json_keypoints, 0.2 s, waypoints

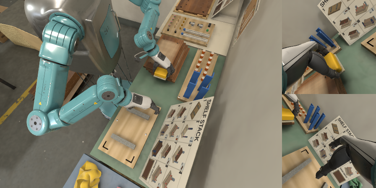R 345 -375 213, 0 0 -100, 100 0 0, 96, tips 15 -12 123, 21 106 124, 4 106 125. L 415 -130 148, 0 0 -100, -97 26 0, 64, tips 15 -3 126, 21 -81 126, 4 -83 125. Base. Camera 404 -595 808, -12 44 -89, 99 14 -6
{"right": {"points": [344.7, -375.1, 332.7, 286.7, -375.1, 212.6, 402.7, -375.0, 212.7], "thumb": [15.0, -11.9, 123.1], "index": [21.2, 105.6, 124.3], "middle": [4.0, 106.2, 125.3]}, "left": {"points": [414.7, -129.3, 267.7, 374.6, -118.6, 147.5, 455.9, -140.5, 147.9], "thumb": [14.6, -2.9, 126.1], "index": [21.1, -81.5, 125.8], "middle": [4.1, -82.6, 125.1]}, "base": [0.0, 0.0, 0.000]}

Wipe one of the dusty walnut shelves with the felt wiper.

{"right": {"points": [344.7, -374.8, 332.7, 286.7, -374.9, 212.8, 402.7, -374.8, 212.7]}, "left": {"points": [419.6, -85.4, 265.8, 385.6, -77.9, 145.7, 453.6, -93.9, 145.8], "thumb": [15.4, -24.9, 126.3], "index": [20.6, -64.4, 123.5], "middle": [4.1, -74.3, 123.5]}}
